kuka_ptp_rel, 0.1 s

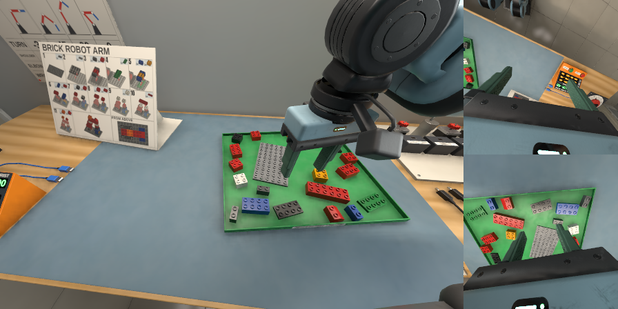R joints 142 42 -80 120 110 -101 75, 422 -162 136, 1 0 -100, -12 99 0, 61. L joints 50 136 21 109 -35 101 -151, 334 350 319, 0 0 -100, 0 100 0, 110. Torso joints 244. Base. Head -5 45. Camera 244 -8 363, 70 -6 -71, -9 -100 0

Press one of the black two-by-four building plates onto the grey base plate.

R: PTP_REL {A1 -1.08, A2 0.46, A3 -1.38, A4 2.77, A5 -1.82, A6 1.83, A7 1.11}
L: PTP_REL {A1 0.11, A2 0.14, A3 0.14, A4 -0.35, A5 0.15, A6 0.30, A7 -0.10}
SET_torso({t1 -2.2})
